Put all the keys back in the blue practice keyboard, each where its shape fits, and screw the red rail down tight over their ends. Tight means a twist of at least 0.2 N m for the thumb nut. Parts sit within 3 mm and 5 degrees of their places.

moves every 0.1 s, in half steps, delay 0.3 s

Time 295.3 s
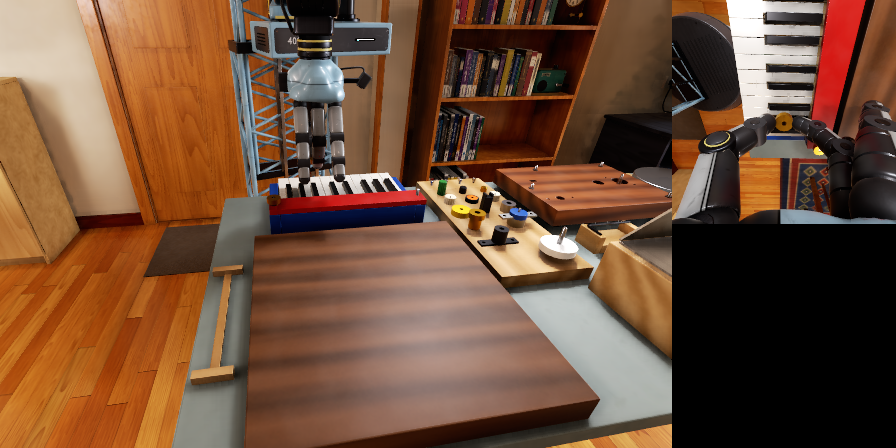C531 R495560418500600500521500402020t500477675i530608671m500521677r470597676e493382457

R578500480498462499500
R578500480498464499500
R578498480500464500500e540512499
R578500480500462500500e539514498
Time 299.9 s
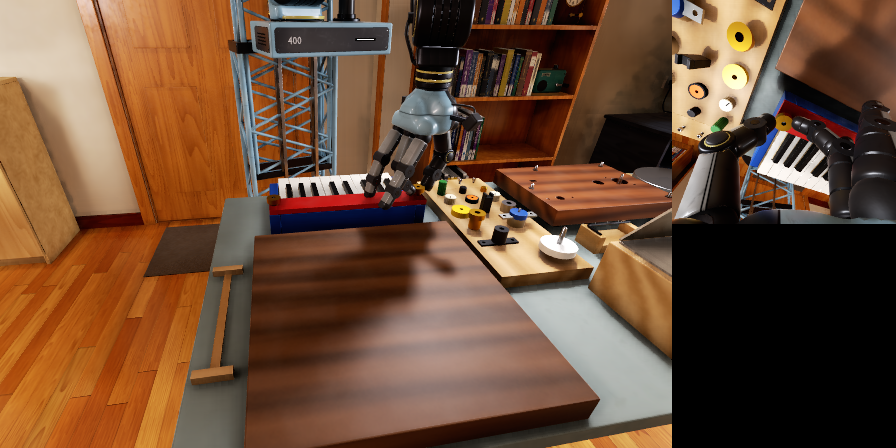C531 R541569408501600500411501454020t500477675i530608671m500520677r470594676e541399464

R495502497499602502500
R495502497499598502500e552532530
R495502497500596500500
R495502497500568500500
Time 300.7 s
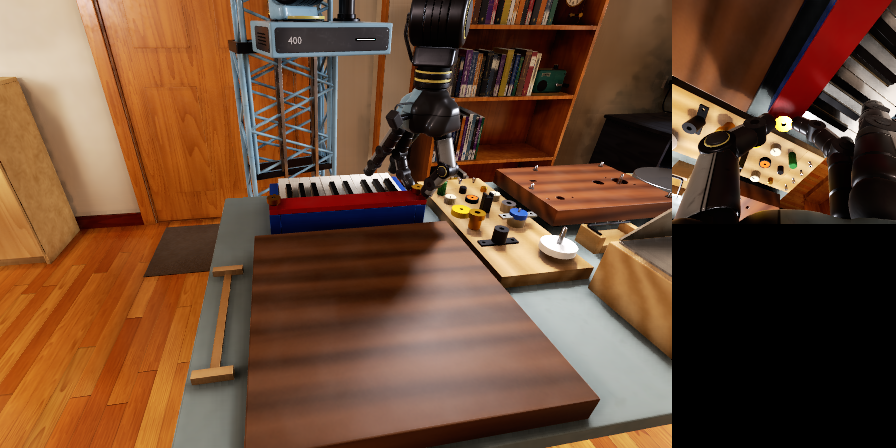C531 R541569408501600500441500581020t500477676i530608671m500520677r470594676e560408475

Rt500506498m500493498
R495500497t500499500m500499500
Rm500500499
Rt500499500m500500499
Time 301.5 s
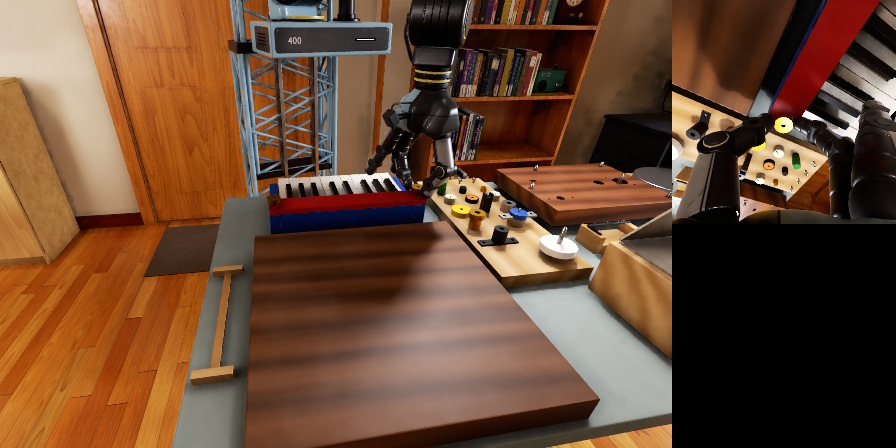C531 R540569408500600500443500582023t500475676i530608671m500522677r470594676e560409475

Ri500508494m500502500r500514493
R500500500500498500500t500499500i500507495m500501501r500520489
R500500500500472500500i500513490m500501501r500520488
R500500500500434500500r500516489
R502500501500412500500i500506495m500501500r500511491
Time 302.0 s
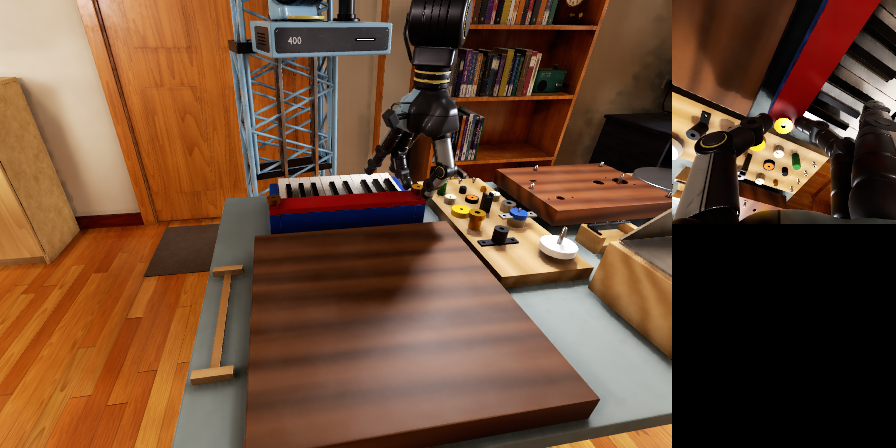C531 R540569408500600500443500582029t500472676i530611668m500525677r470606671e560409475

R500500500500404500500i500505495r500507494
R502500501500402500500i500504496e459478475
R500498500501400498500i500504496r500502498
R501498503503398499500
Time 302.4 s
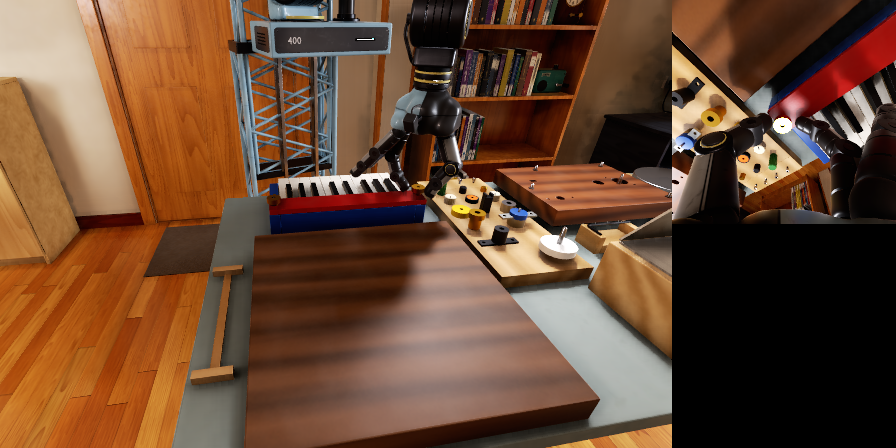C531 R540570408500600500407500537031t500472676i530620661m500526678r470622659e553404471

R500498500500394500500
R500500500500392500500
R500500500501392498500i500501500
R500500500501394498500
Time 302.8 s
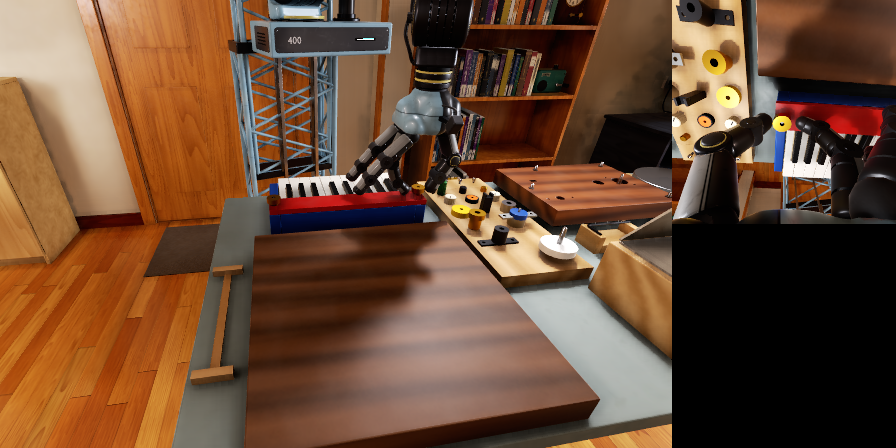C531 R540569408500600500404500472031t500472676i530624657m500526678r470624657e546401466

R500500500501394498500
R500498500500392500500
R500498500500392500500
R499500502501394498500
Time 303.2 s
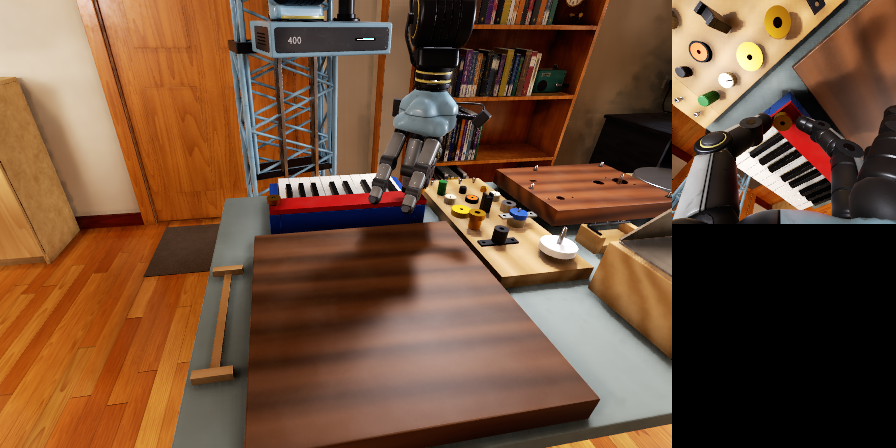C531 R540570408500600500454500411031t500472676i530625656m500526678r470624657e535397460

R499500502501394498500
R500500500501394498500
R502500501500392500500
R500500500500392500500
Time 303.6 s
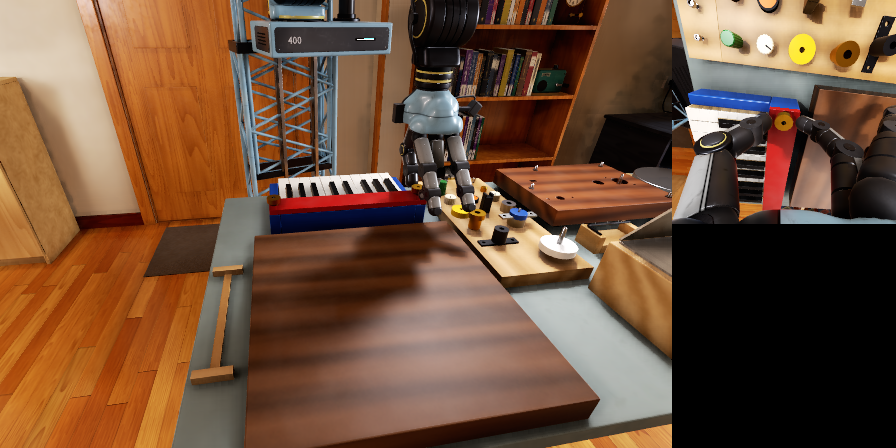C531 R540569408500600500533500406031t500472676i530625657m500526678r470624657e525396455

R500500500501394498500
R500500500501394498500
R500500500500394500500e458504481
R500500500500394500500
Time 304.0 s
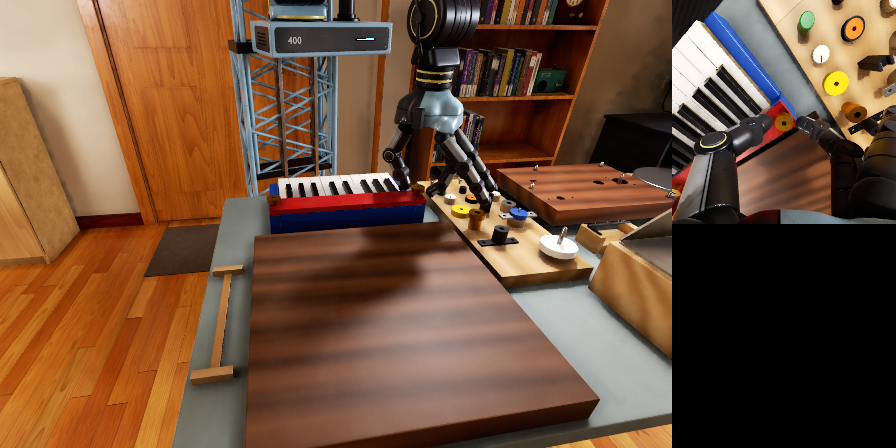C531 R540569408500600500595500468031t500472676i530625657m500526678r470624657e513396448

R500500500501392498500
R498500499501392498500
R500500500499394497500
R502500501498394499500e454512479
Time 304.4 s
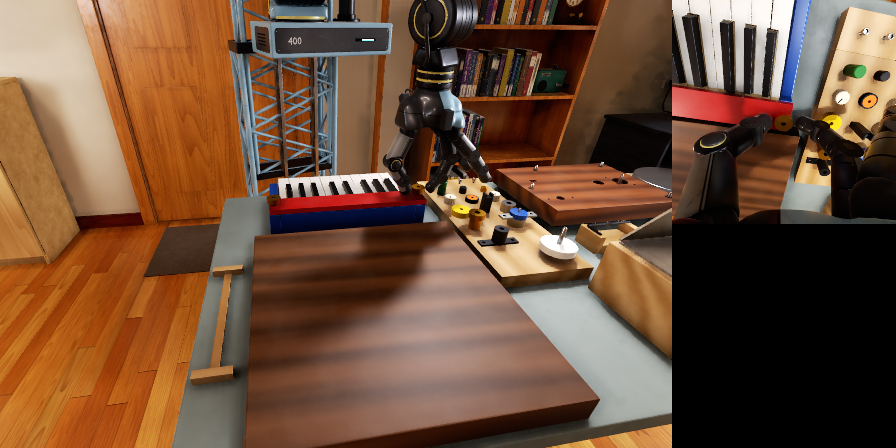C531 R540569408500600500593500537031t500472676i530625657m500526678r470624657e506397445

R499500502500394500500
R500500500501394498500
R500500500501394498500
R500500500498396499500
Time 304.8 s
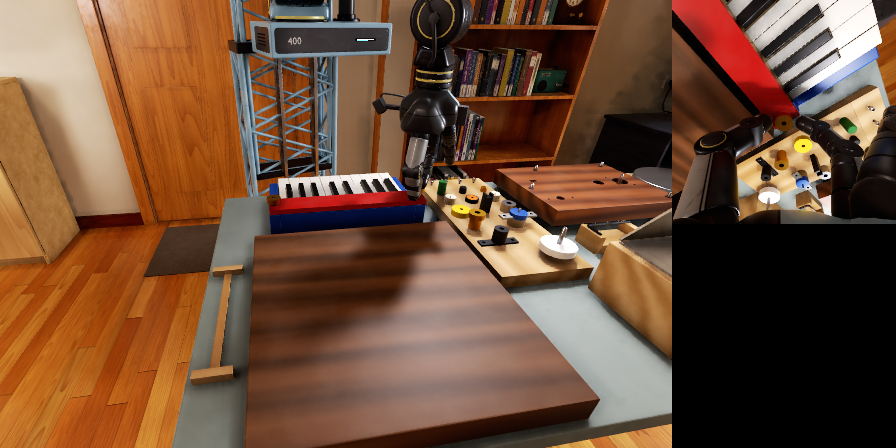C531 R540569408500600500538500593031t500472676i530625657m500526678r470624657e495399440

R502500501498400499500
R502500501501406498500
R500500500501436498500
R498500499500474500500
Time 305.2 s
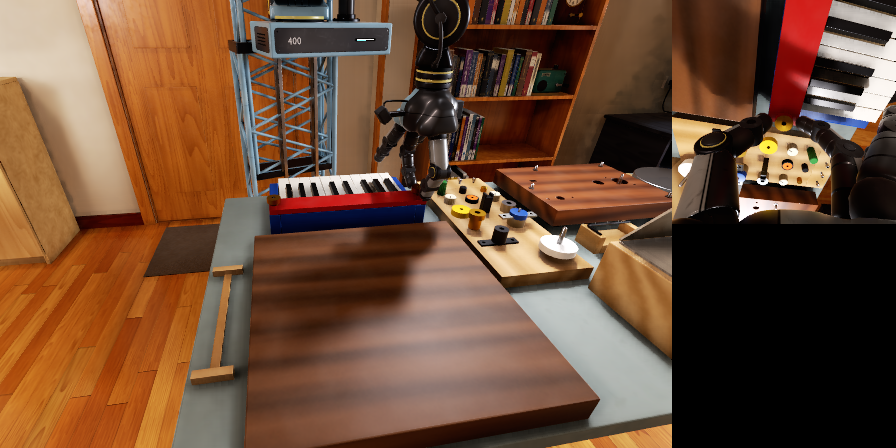C531 R540569408500600500461500592031t500472676i530625657m500526678r470624657e483404434

hold
hold
hold
Rt500503500m500497500
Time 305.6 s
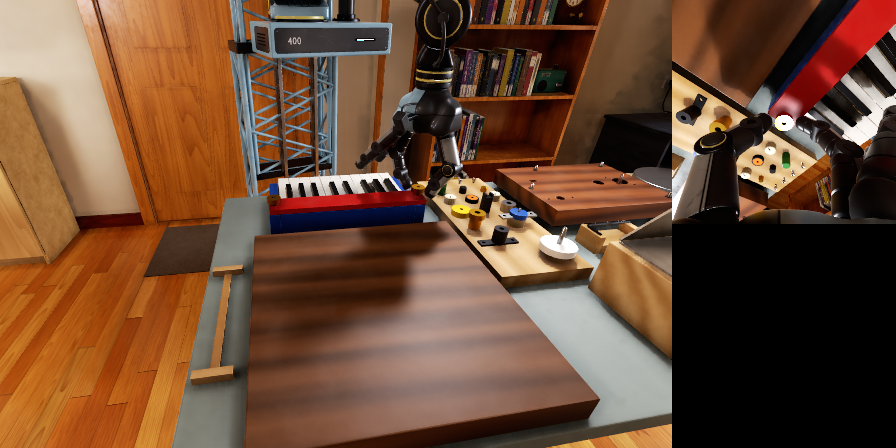C531 R540569408500600500429500571031t500472676i530625657m500526678r470624657e476407431

Rt500506500m500494500
Rt500509500m500491500
Rt500505500m500495500
Rt500502499m500497499
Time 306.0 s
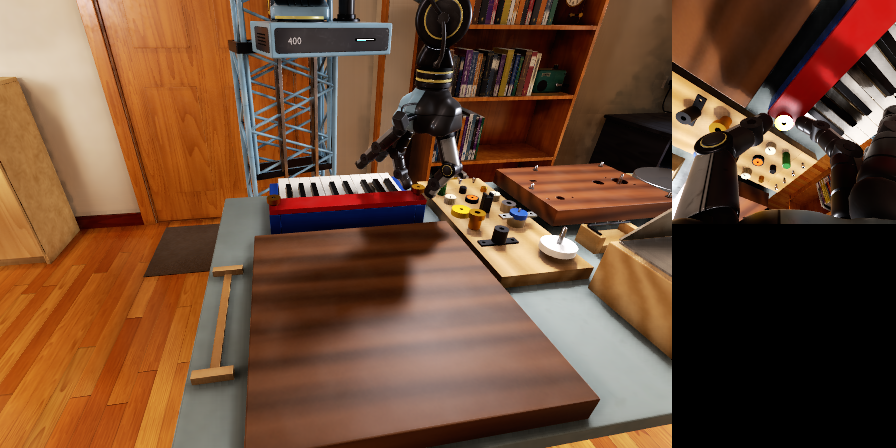C531 R540569408500600500430500571029t500473676i530625657m500525678r470624657e476407431

Rt500506497i500497503m500489495r500495504
Rt500511495i500493506m500482492r500493506
Rt500513495i500492506m500480492r500492506
Rt500514495i500492506m500480492r500492506
Ri500492506r500492506
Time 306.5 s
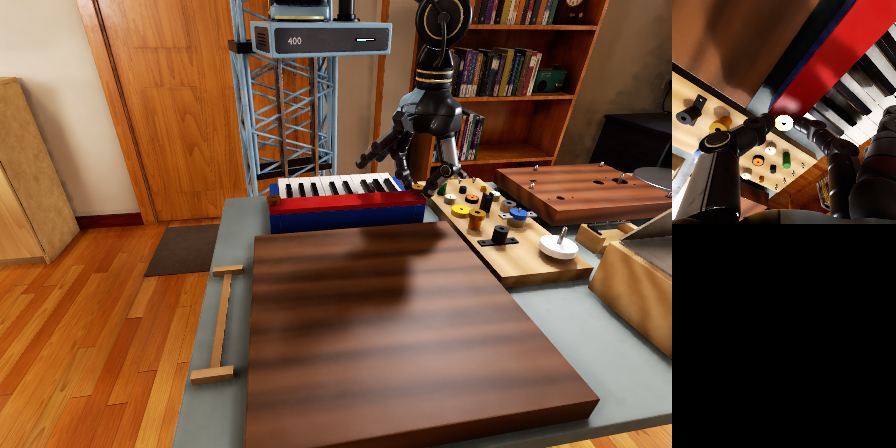C531 R540570408500600500430500571021t500476676i530623658m500521678r470622659e476407431

R500498500500514500500i500492505r500492505
R500498500500552500500i500492505r500492505
R501500503500586500500i500492505r500492505
R501500503500600500500i500492505r500492505
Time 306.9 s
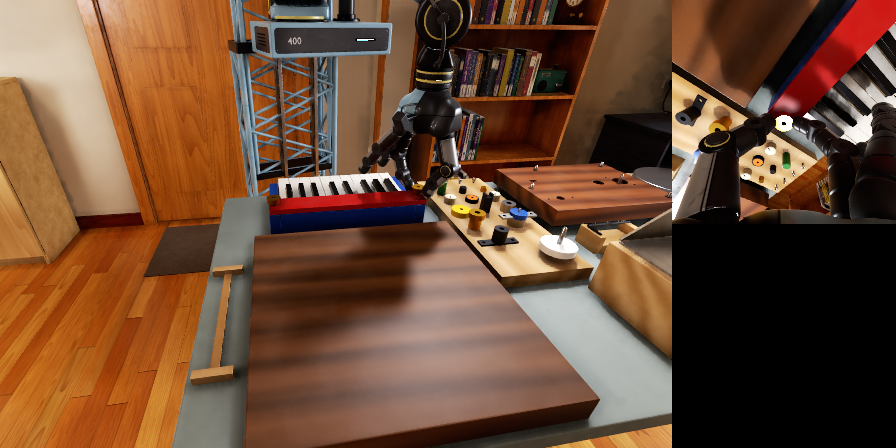C531 R540570408500600500430500572020t500477675i530613666m500521678r470612666e477407432

R501498503500602500500i500492505r500492504
R501498503502606501500i500493504r500491504
R501500503502608501500
R501500503501608503500
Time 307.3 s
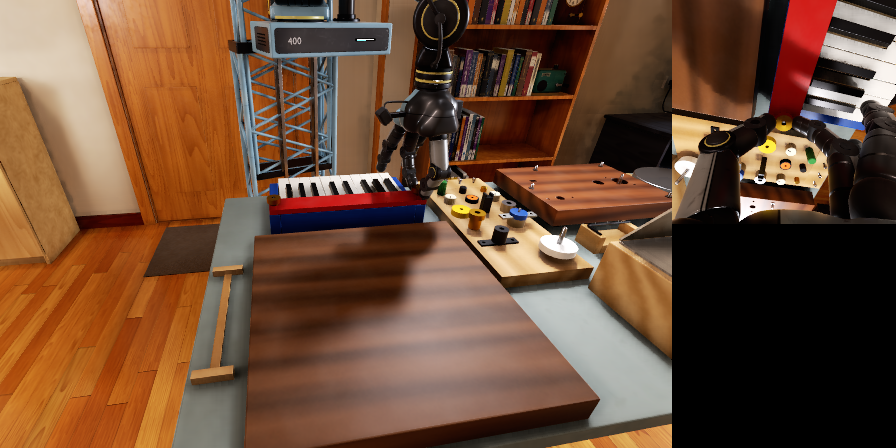C531 R540570408500600500476500597020t500477675i530604672m500521677r470604672e483403435

R501498503501608503500
R502500501500608500500
R501500503500608500500
R502500501502608501500
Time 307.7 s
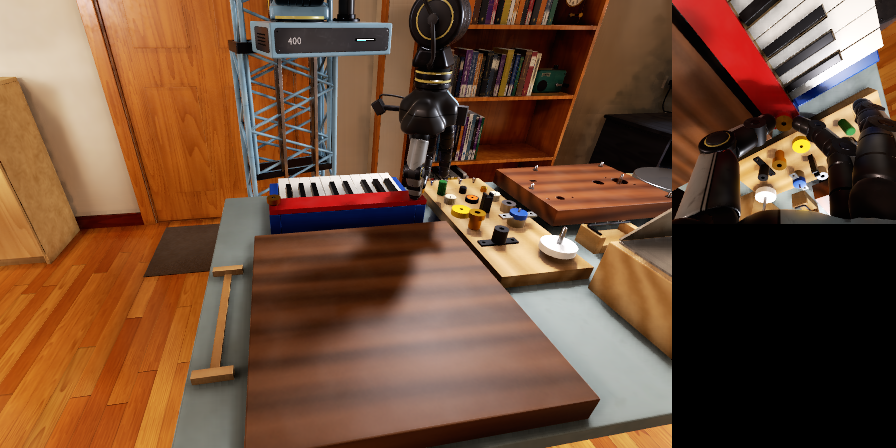C531 R540570408500600500561500579020t500477676i530598675m500520677r470595675e498398441

R502500501502608501500
R502500501499608502500
R502500501499608502500
R502500501502608501500
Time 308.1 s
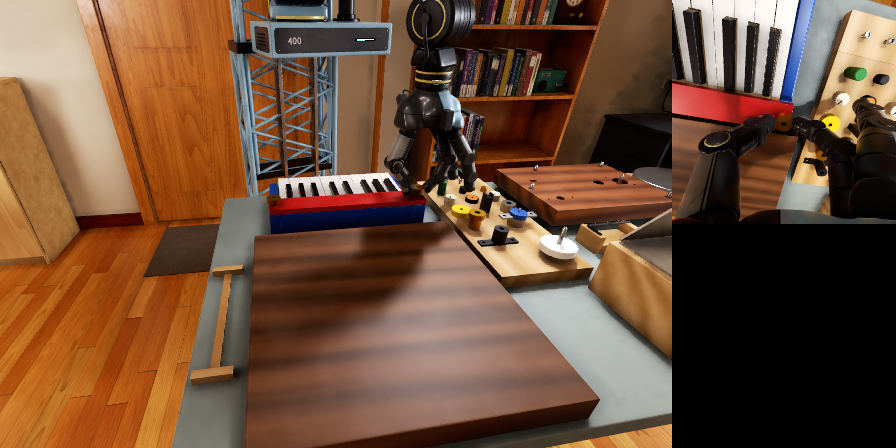C531 R540570408501600500599499511020t500477676i530598676m500520677r470595676e508396446

R502500501502608501500
R502500501500608500500
R503500499500606500500
R501500498500606500500e553504528
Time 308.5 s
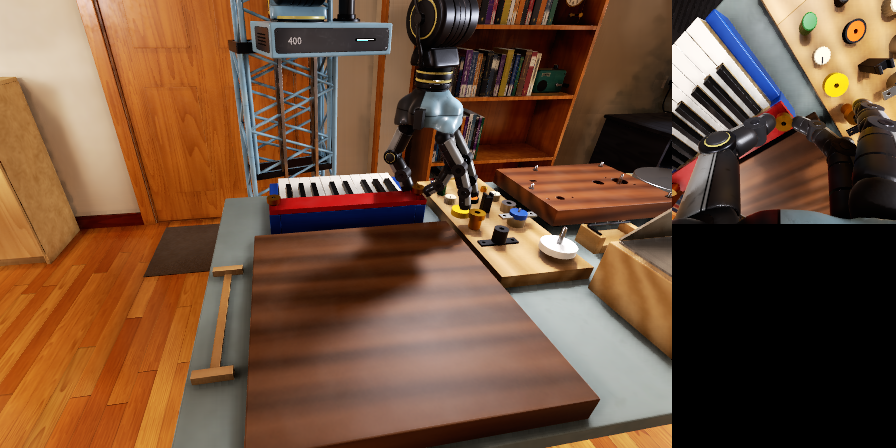C531 R540570408500600500576500436020t500477676i530598676m500520677r470595676e518396451

R501500498500608500500
R501500498499608502500
R499500497501608503500
R499500497500608500500
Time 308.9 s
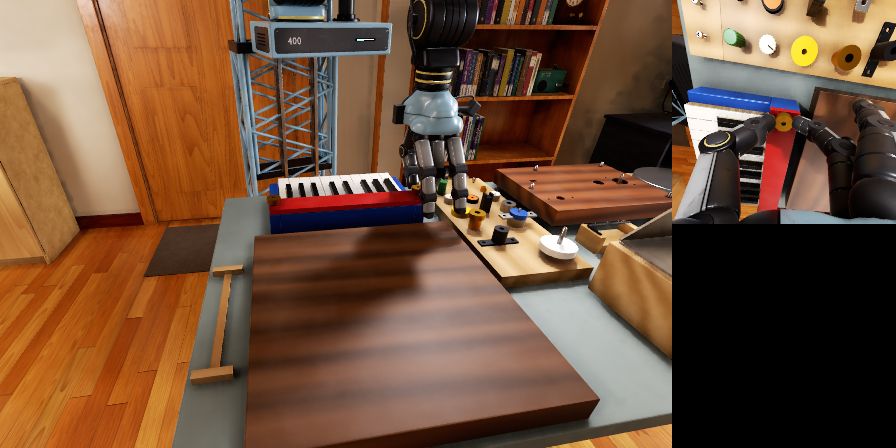C531 R541570408501600500507500400020t500477676i530598676m500520677r470595676e528396456

R499500497500608500500
R499500497500608500500
R499500497499608502500
R498500499499606502500
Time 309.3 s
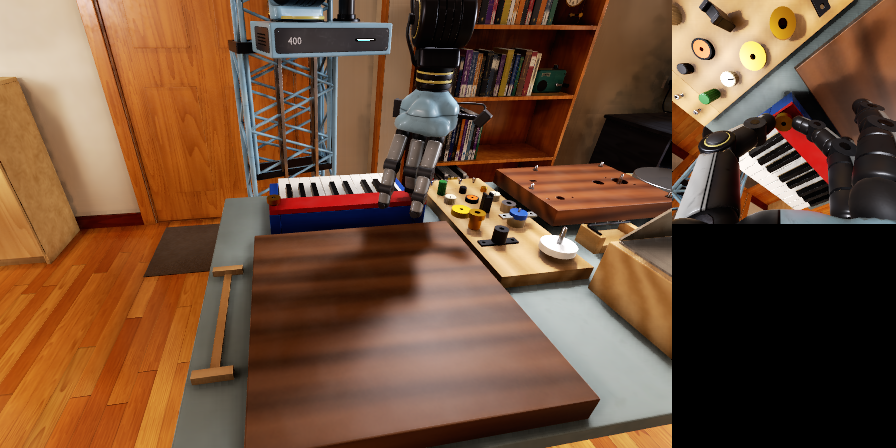C531 R541570408500600500440500420020t500477676i530598676m500520677r470595676e536398461

R497500498499604502500
R497500498500600500500
R497500498500598500500
R497500498500598500500
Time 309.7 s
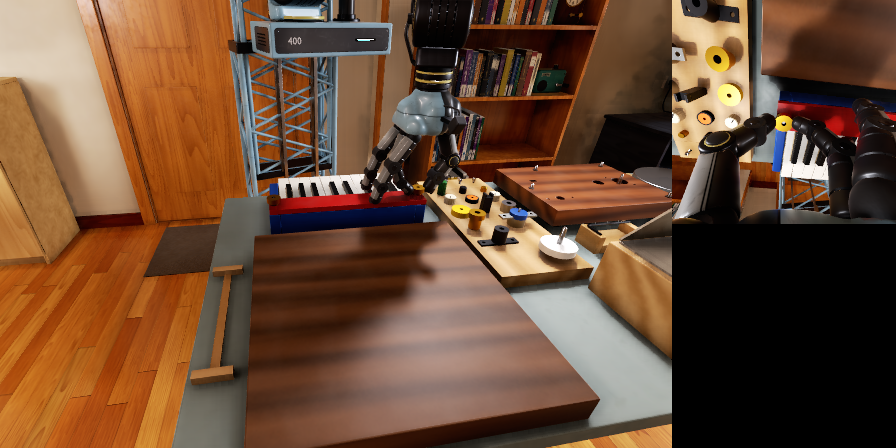C531 R541570408500600500400500497020t500477676i530598676m500520677r470595676e549402469

R497500498499596502500
R497500498499576502500
R497500498500540500500
hold
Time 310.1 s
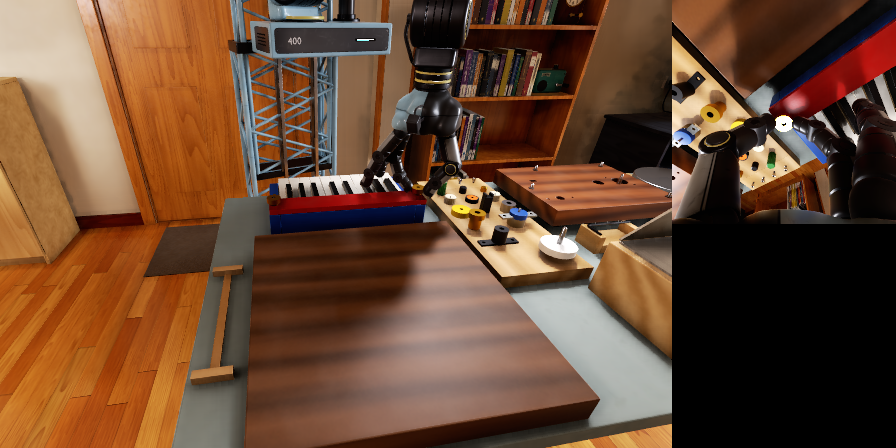C531 R541570408501600500418501558020t500477676i530598676m500520677r470595676e556406473

hold
hold
Rt500507498m500489497
R497498498500492500500t500501500m500499500
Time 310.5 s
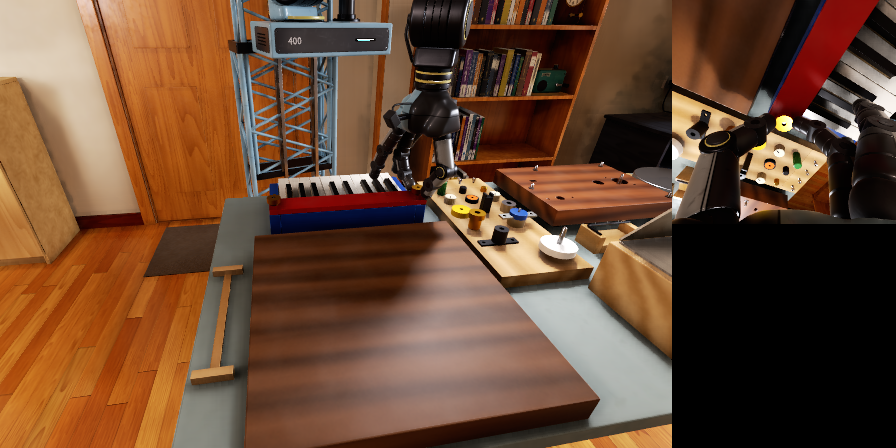C531 R541570408501600500444501583020t500477676i530598676m500521677r470595676e560409475

R497498498500460500500t500499500m500501500
R498500499502424501500
R497500501502404501500t500499499m500500499e468478480
R499500502500400500500t500499500
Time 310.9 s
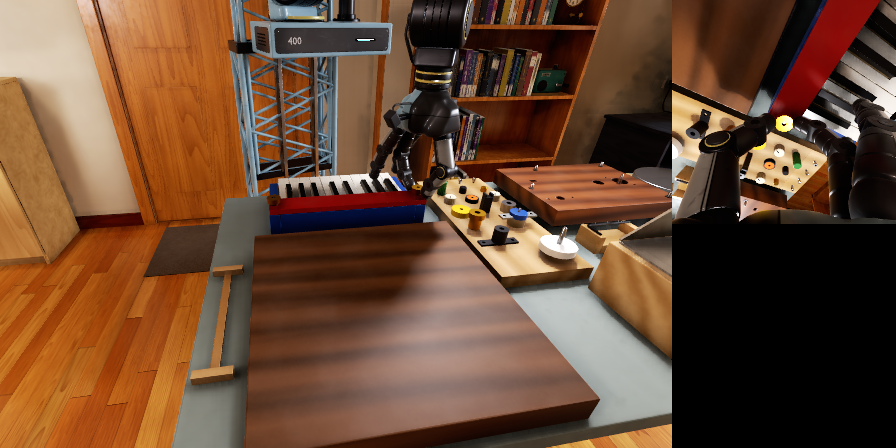C531 R541570408501600500442501582022t500477676i530598676m500522678r470595676e560408475

R501500503500400500500t500497500i500502499m500503500r500502499
R500498500500400500500t500497500
R502500501501398498500m500502500
R502500501501394498500i500504498r500504498
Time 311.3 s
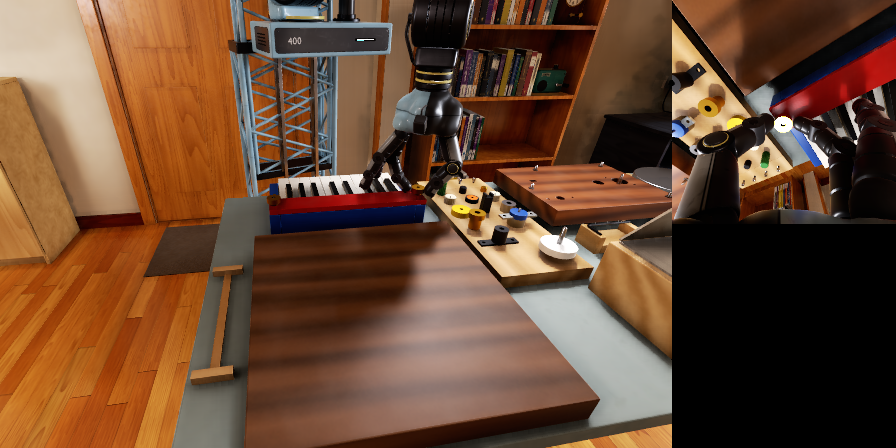C531 R540570408500600500405500532024t500475676i530598676m500522677r470595676e553404471

R499500502501392498500i500514491m500501500r500513493
R500498500500392500500i500519488r500516491
R500498500500392500500r500519488
R500500500501392498500i500512491r500515490
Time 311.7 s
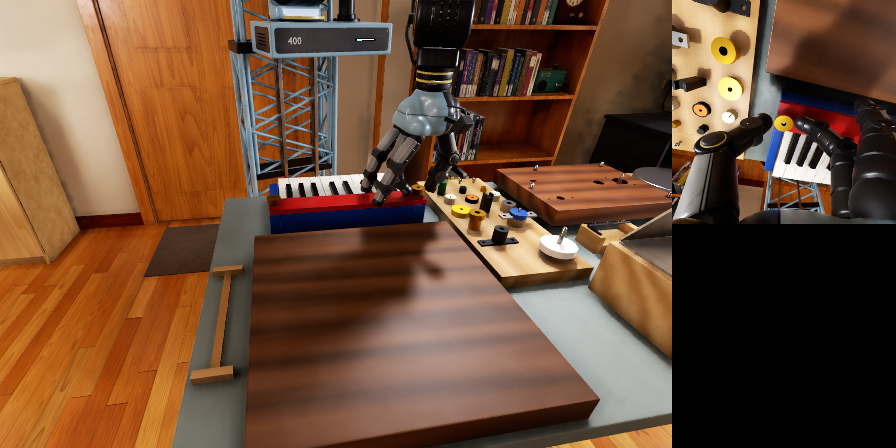C531 R541570408500600500410500457030t500472676i530600674m500525678r470597674e543400465

R498500499501394498500r500511492
R499498502501394498500i500505496
R502498501500392500500i500504496r500502498
R500500500500392500500
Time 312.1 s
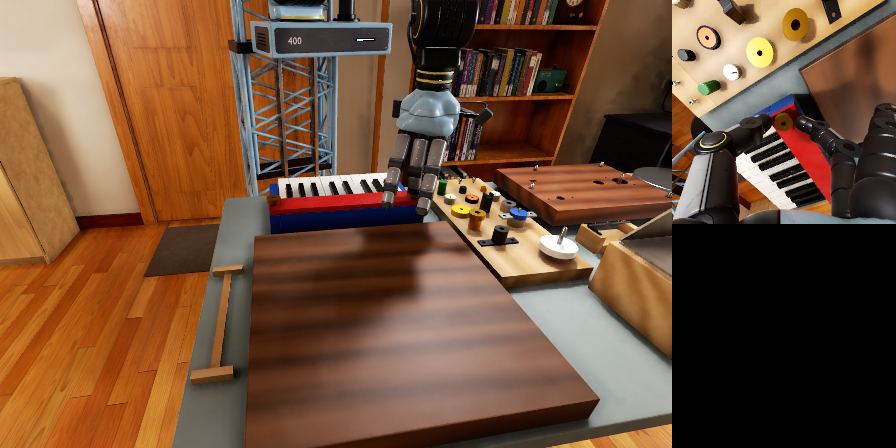C531 R541570408500600500470500405031t500472676i530619662m500526678r470619662e532397459

R500502500500394500500r500501499
R499500502501394498500
R499498502501394498500
R500500500500394500500e459502479
